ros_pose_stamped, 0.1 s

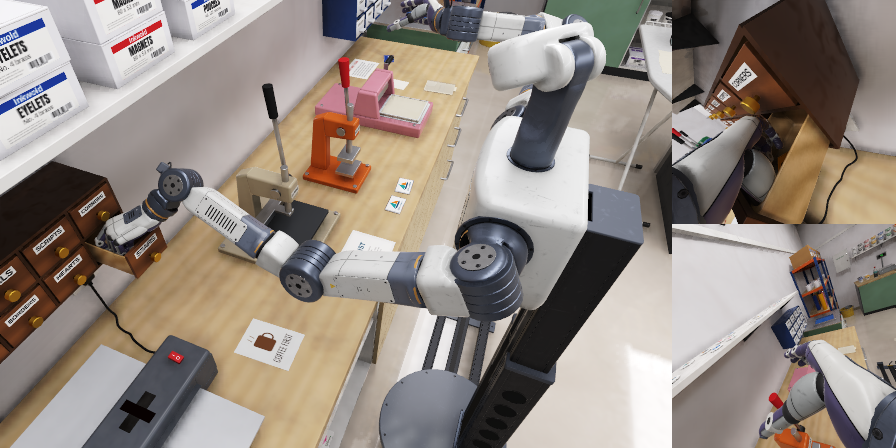R 435 -455 620, 92 -6 -39, 0 -99 15, 96, tips 15 -12 123, 21 106 124, 4 106 125, -13 107 122, -28 104 102. L 804 296 308, 20 22 -95, -65 -70 -30, 19, tips 16 -23 108, 18 -69 109, 6 -44 64, -10 -42 57, -21 -41 52. Base. Camera 119 707 1043, 28 -65 -71, -92 -39 0
right_pose: {position: {x: 0.4346, y: -0.4548, z: 0.6205}, orientation: {x: 0.833, y: 0.039, z: 0.548, w: 0.063}}
right_gripper: {position: 0.0960}
right_thumb: {thumb_x: 0.0149, thumb_y: -0.0119, thumb_z: 0.1231}
right_index: {index_x: 0.0211, index_y: 0.1056, index_z: 0.1242}
right_middle: {middle_x: 0.0039, middle_y: 0.1062, middle_z: 0.1253}
right_ring: {ring_x: -0.0125, ring_y: 0.1067, ring_z: 0.1216}
right_little: {little_x: -0.0281, little_y: 0.1044, little_z: 0.1022}
left_pose: {position: {x: 0.8038, y: 0.2958, z: 0.3081}, orientation: {x: -0.921, y: 0.360, z: -0.056, w: 0.141}}
left_gripper: {position: 0.0192}
left_thumb: {thumb_x: 0.0158, thumb_y: -0.0228, thumb_z: 0.1075}
left_index: {index_x: 0.0175, index_y: -0.0694, index_z: 0.1086}
left_middle: {middle_x: 0.0063, middle_y: -0.0444, middle_z: 0.0645}
left_ring: {ring_x: -0.0101, ring_y: -0.0419, ring_z: 0.0575}
left_little: {little_x: -0.0214, little_y: -0.0409, little_z: 0.0517}
base: {forward: 0.0000, left: 0.0000, turn_left: 0.000}

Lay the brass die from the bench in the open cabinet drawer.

right_pose: {position: {x: 0.4349, y: -0.4548, z: 0.6204}, orientation: {x: 0.833, y: 0.039, z: 0.548, w: 0.063}}
left_pose: {position: {x: 0.8050, y: 0.2964, z: 0.3093}, orientation: {x: -0.919, y: 0.359, z: -0.062, w: 0.153}}
left_gripper: {position: 0.0208}
left_thumb: {thumb_x: 0.0158, thumb_y: -0.0214, thumb_z: 0.1069}
left_index: {index_x: 0.0175, index_y: -0.0702, index_z: 0.1086}
left_middle: {middle_x: 0.0063, middle_y: -0.0445, middle_z: 0.0645}
left_ring: {ring_x: -0.0103, ring_y: -0.0421, ring_z: 0.0575}
left_little: {little_x: -0.0207, little_y: -0.0402, little_z: 0.0526}
